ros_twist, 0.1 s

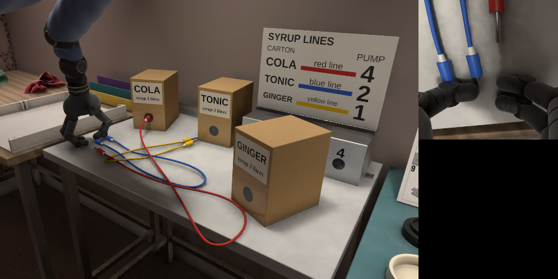R 524 395 854, 9 12 -99, -99 -7 -9, 21, tips 0 -24 157, 15 19 159, -15 20 159. Base. Camera 312 -643 1295, 51 76 -40, 84 -55 2

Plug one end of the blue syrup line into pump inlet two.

twist: {linear: {x: 0.000, y: 0.000, z: 0.000}, angular: {x: 0.00, y: 0.00, z: 0.00}}
gripper: {position: 0.024}
thumb: {thumb_x: 0.000, thumb_y: 0.000, thumb_z: 0.000}
index: {index_x: 0.000, index_y: 0.011, index_z: 0.007}
middle: {middle_x: 0.000, middle_y: 0.000, middle_z: 0.000}
cmd_vel: {linear: {x: 0.000, y: 0.000}, angular: {z: 0.00}}
